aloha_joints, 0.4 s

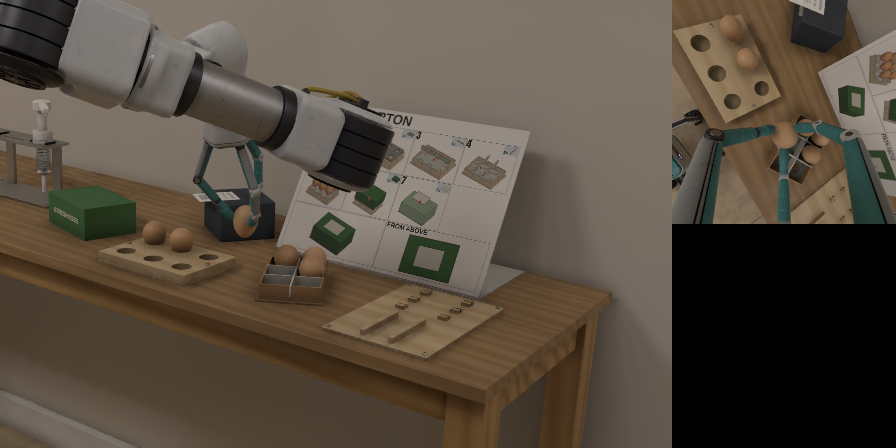R joints 65 37 -74 119 52 -92 135, 599 -85 121, 35 4 -94, 47 -87 14, 34, tips 0 -21 198, 22 13 200, -21 12 200. Torso joints 373. Base. Camera -710 -970 553, 85 46 -27, 49 -87 5
[1.137, 0.651, -1.286, 2.069, 0.905, -1.610, 2.350, 0.20, 0.000, -0.021, 0.198, 0.022, 0.013, 0.200, -0.021, 0.012, 0.200, 0.373, 0.000, 0.000, 0.000]

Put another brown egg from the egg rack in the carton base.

[1.102, 0.713, -1.273, 2.009, 0.889, -1.598, 2.374, 0.11, 0.000, -0.012, 0.196, 0.007, 0.004, 0.195, -0.005, 0.005, 0.195, 0.373, 0.000, 0.000, 0.000]
